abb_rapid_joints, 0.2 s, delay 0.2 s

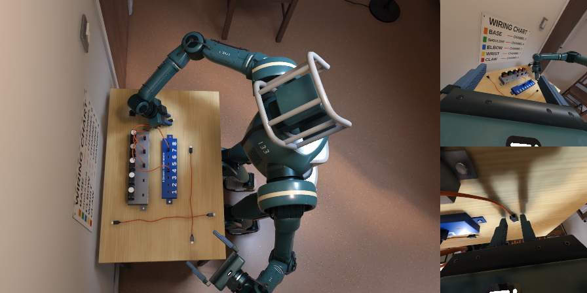R joints 77 33 -101 76 103 -96 -146, 411 -209 22, -54 -8 -84, 16 -99 -1, 28. L joints -11 25 63 131 -67 88 -30, 309 349 305, 71 -70 -12, -69 -72 10, 110. Torso joints 334. Base. Camera 423 465 1505, -14 -35 -93, -99 5 13
T_ROB_R: MoveAbsJ [76.8,32.6,-101.4,76.2,102.6,-96.4,-145.9], vmax, fine, tool0;
T_ROB_R: g_MoveTo 27.8;
T_ROB_L: MoveAbsJ [-11.4,25.5,63.2,130.8,-66.9,88.0,-30.3], vmax, fine, tool0;
T_ROB_L: g_MoveTo 110.0;
Set_torso [334.5];
Set_base [0.0,0.0,0.0];

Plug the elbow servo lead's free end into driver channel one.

T_ROB_R: MoveAbsJ [76.6,34.1,-101.3,78.8,101.0,-93.8,-143.6], vmax, fine, tool0;
T_ROB_R: g_MoveTo 0.0;
Set_base [-0.1,-0.1,0.0];
